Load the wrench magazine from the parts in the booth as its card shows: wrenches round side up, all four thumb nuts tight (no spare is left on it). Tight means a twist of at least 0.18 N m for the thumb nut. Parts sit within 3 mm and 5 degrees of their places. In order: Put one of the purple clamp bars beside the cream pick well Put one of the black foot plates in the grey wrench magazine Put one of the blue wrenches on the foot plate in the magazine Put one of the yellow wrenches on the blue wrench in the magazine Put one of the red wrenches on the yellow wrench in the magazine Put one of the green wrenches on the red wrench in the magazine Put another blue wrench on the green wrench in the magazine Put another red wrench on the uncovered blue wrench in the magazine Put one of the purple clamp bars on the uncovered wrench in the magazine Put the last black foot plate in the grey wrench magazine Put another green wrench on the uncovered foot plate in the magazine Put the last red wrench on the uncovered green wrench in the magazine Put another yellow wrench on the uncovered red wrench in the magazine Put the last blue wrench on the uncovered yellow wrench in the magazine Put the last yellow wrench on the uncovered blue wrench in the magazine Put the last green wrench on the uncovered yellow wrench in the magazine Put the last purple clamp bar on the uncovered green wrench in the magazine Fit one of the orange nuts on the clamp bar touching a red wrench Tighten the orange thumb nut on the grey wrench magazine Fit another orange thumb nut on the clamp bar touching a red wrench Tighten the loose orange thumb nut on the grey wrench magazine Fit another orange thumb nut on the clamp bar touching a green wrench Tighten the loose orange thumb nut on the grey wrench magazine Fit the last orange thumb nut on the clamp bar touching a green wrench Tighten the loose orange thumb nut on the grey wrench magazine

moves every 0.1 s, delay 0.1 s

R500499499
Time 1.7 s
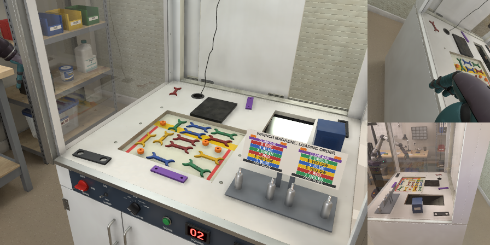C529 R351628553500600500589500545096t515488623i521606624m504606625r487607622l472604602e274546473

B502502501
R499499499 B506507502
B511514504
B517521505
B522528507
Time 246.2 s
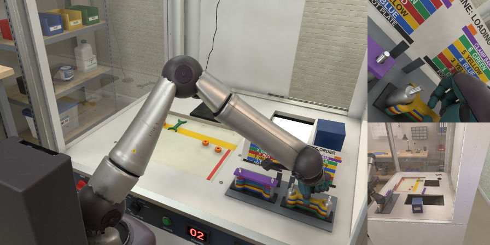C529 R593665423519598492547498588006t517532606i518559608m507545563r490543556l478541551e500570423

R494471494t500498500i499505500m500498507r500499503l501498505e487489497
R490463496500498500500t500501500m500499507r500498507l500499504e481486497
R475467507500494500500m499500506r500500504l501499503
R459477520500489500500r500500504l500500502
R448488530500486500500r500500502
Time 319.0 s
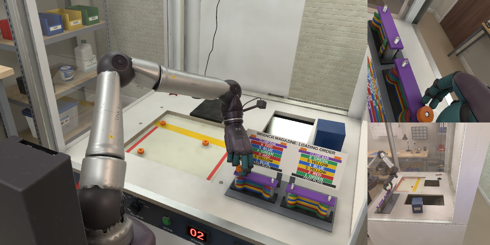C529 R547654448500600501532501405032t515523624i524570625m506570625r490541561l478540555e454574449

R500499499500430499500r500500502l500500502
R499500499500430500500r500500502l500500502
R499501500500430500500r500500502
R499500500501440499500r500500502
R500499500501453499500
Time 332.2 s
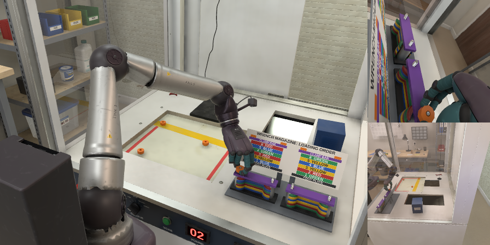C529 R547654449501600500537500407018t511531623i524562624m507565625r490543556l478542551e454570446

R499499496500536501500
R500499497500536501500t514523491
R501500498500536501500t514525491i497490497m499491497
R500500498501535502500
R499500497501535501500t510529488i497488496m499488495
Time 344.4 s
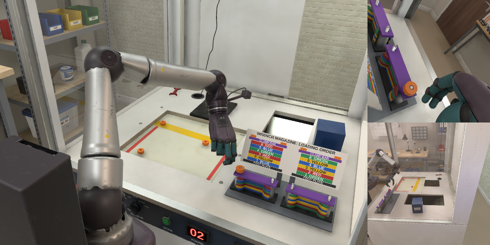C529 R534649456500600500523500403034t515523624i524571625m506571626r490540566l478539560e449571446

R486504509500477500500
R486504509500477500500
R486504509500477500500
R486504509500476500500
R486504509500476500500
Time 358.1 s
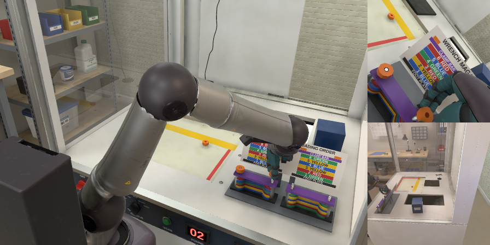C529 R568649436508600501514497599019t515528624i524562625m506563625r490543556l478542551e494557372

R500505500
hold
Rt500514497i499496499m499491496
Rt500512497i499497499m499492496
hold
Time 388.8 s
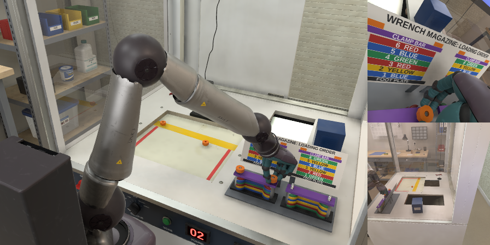C529 R569654436499600500590501543019t514529624i524563625m506563624r490542557l479541551e480550394

R499500501500534500500t506525491i498487495m499490496
R499500501499539500500t506526491i498486496m500489496e485507543
R500499501499545499500i497486495m500490496
R500499501498552499500t506524491
R500499500499560499500t506522493i497487496m500491497
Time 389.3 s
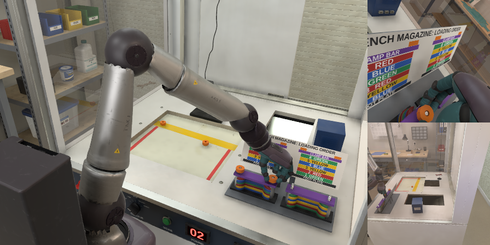C529 R569654436499600501599501489018t514530624i524563625m506563624r490543556l478542551e473552410

R500499500499565499500t505519493i498489496m500493497
R500499500499569500500t505518494i498490497m500494498
R499499500499569500500t504516495i499491497m500495498
R499499500499570501500
R499500500499570501500t504515495
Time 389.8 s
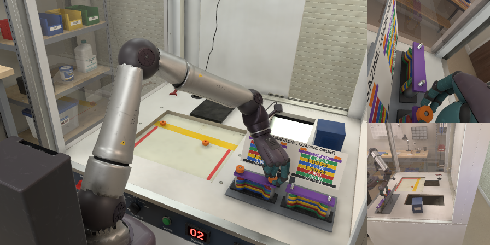C529 R569654436500600501548501412018t515530624i524563625m505562624r490543556l478542551e476564433

R499500500499570501500i498490497e551544519
R499499499499562501500t503517495
R499499499500542501500t503518495i497489497m500494498
Rt503519494i497488496
Ri498489496
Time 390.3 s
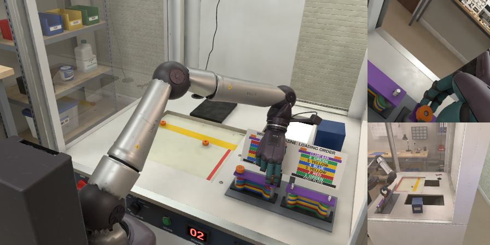C529 R569654436501600500458500409018t515529624i524563625m506562624r490543556l478542551e494580441

Rt503518494
Rt503518495i498490497m500495498
Rt502516495i498491497m500496498
Rt501507498i499496499m500498499
R499500499500498500500t500499500i501500500m500501500
R500500499500482500500t500498500i500502500m500503500
R500499499500459500500t500496500i500505500m500505500
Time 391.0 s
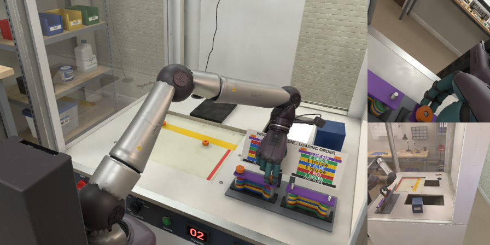C529 R569654436500600500453500412020t515528624i524563625m506562624r490543556l478542551e496581441

R499499500500441500500
R499499500500433500500
R499499501499431500500i500502500m500502501r500499502l500499502
R499499501499430499500r500498506l500499503
R499499501500429499500m501502501r500499504l501497504
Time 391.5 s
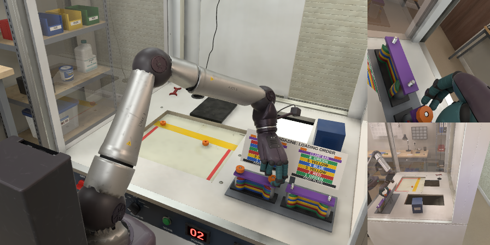C529 R569654436499600501529501404029t515524624i524568625m506568624r490543556l478541551e480568437

R499500500500429499500r500497504l501499505
R499500500500434499500r500498504l500500503
R499500500500440499500l500500503
R499500500501446500500
R500499499501453499500r500500502
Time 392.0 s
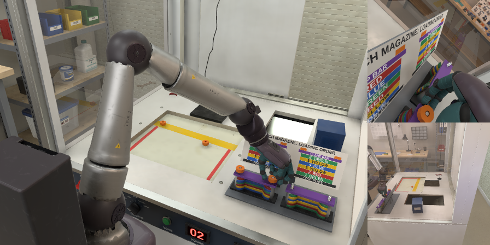C529 R568654436499600499598501482031t515524624i524569625m507569625r490539564l479539558e473552412

R500497499501460499500l500500501
R500497498501464499500r500501501
R501497499501465499500e518498459
R501498499501465499500
R501498500501465500500e521504463
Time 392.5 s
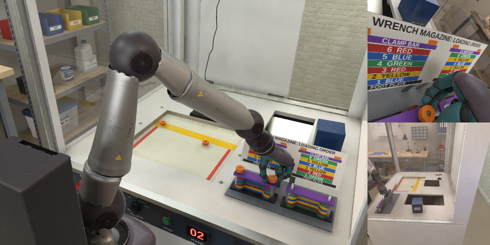C529 R568654436499600499594501535031t516524624i524569625m507569625r491540566l479539559e478550396

R500498499501465500500
R500497500502463500500
R500497500502453500500
R501498500502442500500
R501498500502434501500
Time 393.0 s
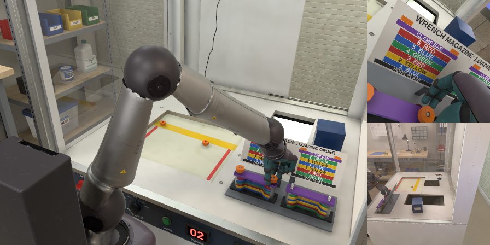C529 R568654436500600498560502580031t515524624i524569625m507569625r491540566l479539559e489553380

R501498499502431501500
R500498499501430501500
R500499498501430501500
R499500498500430501500
R499500498500434501500
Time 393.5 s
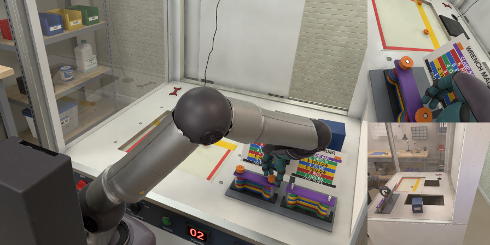C529 R569653437501600500455500589031t515524624i524569625m507569625r491540566l479539559e516573372

R499500499500454501500
R499500499499476501500
hold
hold
hold
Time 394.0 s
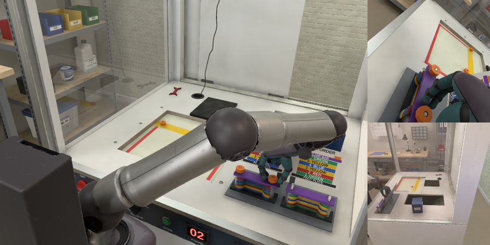C529 R569654436500600500417500555031t515524624i524569625m507569625r491540566l479539559e523581377

R499499500500500500500
Rt500505500i500496500m500495500
R499499499500501500500
R498499498500502500500i500495500m500495500
R498499499500503500500t500503499i500499499m500499499
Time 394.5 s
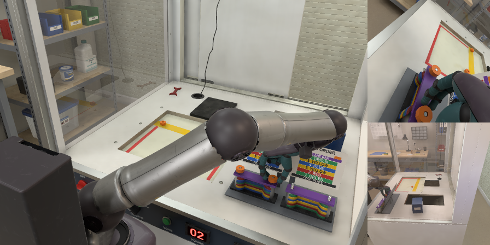C529 R569654436500600500417500555025t515526624i524566625m507566625r491540566l479539559e523581377

R498499499500515500500t501516495i499494498m499494497r499500498l500500499
R498499500500536500500t503531488i498487495m499487494r500500497l501500497
R498499500500555500500t505538482i497483494m499483492r500500497
R498498500501566500500r500500497l501501497
R498498501501570499500t506537482i497482494m499483492r500500497
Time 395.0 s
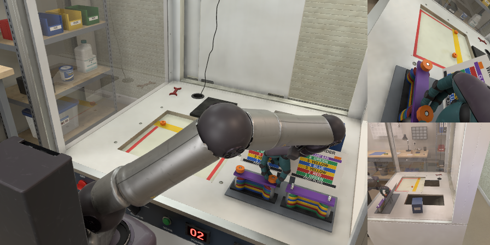C529 R569654436500600499441500580018t514530623i524563624m506563624r490540563l479539557e517575373

R498499501501571499500t506536484i498483494r500500497l500500498
R499499501500570499500t506533486i498485495m500485494r500500497l500500498
R499499500500569500500t506529489i498488496m501489496l500500498
R499500500500563499500t505522492i498492497m501492497r500501497l500501498
R499500500501553499500t505517495i499494498m501494498l500501498
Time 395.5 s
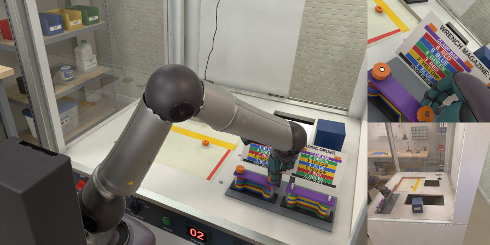C529 R569654436499600499539501592017t513530624i523562624m505562624r490540559l479540553e495557375

R499500500501543499500t505513496i499495498m501495498
R499500500500538499500t505513497i499495499r499501499l500501499
R499500500500536499500t504516495i499493498m500493497e476494540
R499499501500535500500t504522493i498490497m499491496r499502499
R499500501500534500500t504523492i498489497m499489496e481500537
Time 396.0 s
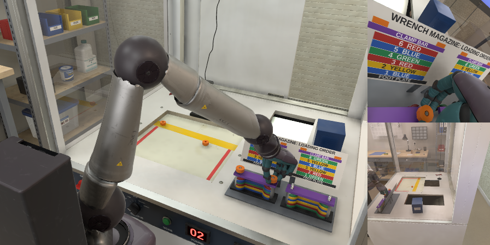C529 R569654436499600500588501547019t514530624i524563625m506563624r490542556l478542551e480551392

R499500501500534500500t505525491i498488496
R500500501499535499500m500488496
R500499501499535499500m500489495
R500499501499535499500t505523492i498489496m500490496e490508537
R500499500499535499500t505522493
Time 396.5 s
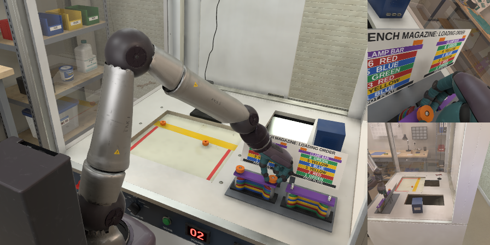C529 R569654436499600500600501498018t514530624i524563625m505563625r490543556l478542551e473552408

R500499500499535499500t505521493i498490497m500491496
R500499500500535499500t505520493
R500499500500535500500t504519494i498491497m501492497
R500499500500535500500
R500499500499535500500
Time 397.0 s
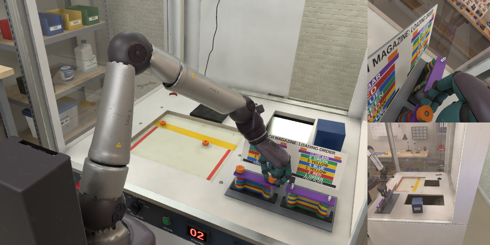C529 R569654436500600500583500444018t515530624i524563625m506563625r490543556l478542551e472558425

R500499500500535500500t504518494
R500500500500535500500
R499500500500535500500
R499499500500535500500
R499499500500535500500
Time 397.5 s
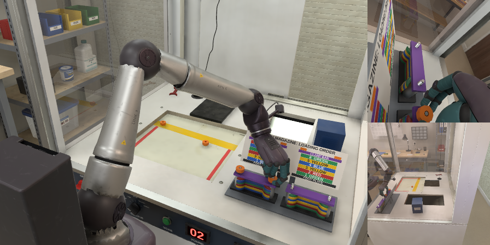C529 R569654436500600500549500413018t514530624i524563625m506563625r490543556l478542551e476564434

R500499499500535500500
R500499499500534501500
R500499499500534501500
R500499499500534500500
R500499499500535500500
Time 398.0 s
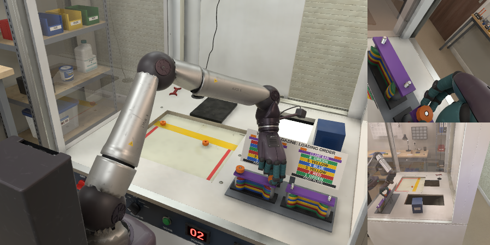C529 R569654436500600500499500400018t514530624i524563625m507563625r490543556l478542551e485574441

R499499499500535500500t506519494i498490497m499491496
R499499499500530500500
R499499499501519500500
hold
hold
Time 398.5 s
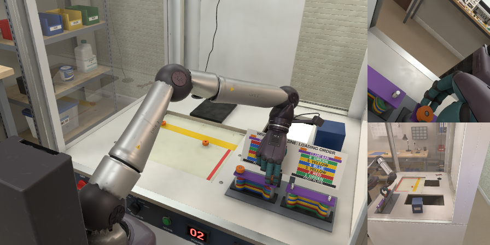C529 R569654436500600499455500411018t513530624i524563625m506563625r490543556l478542551e495582442

R499499499500501501500
Rt508519494
hold
Rt507516495i498492497m500493497
Rt502507498i499496499m500497499
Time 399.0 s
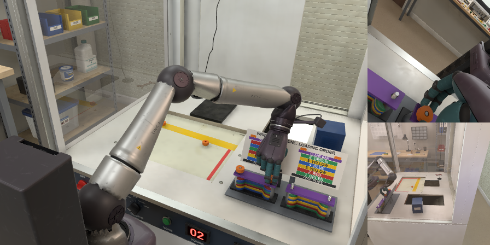C529 R569654436499600500453500412018t514530624i524563625m506563625r490543556l478542551e496582442

R499499499500498499500t499499500i500501500m500501500
R499499499500482499500t499497500i500503500m500503500
R499499500500462500500t500496500i500505500m500505500
R499499500500446500500
R499499500500439500500i500501500m500502500e458462484
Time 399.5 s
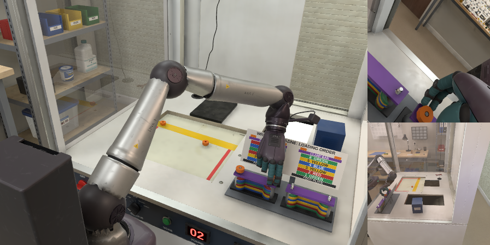C529 R569654436500600500478500402027t513526624i524567625m506567625r490543556l478542551e492579442

R499499500500437500500t501499500i500501500m500501500r500498504l501498502
R500499500500436500500t502499500m500501500r500499504l500499503
R500500500500436499500r500498507l501498506
R499500500500436499500i500501501
R499500500500436499500r500500503l500500503
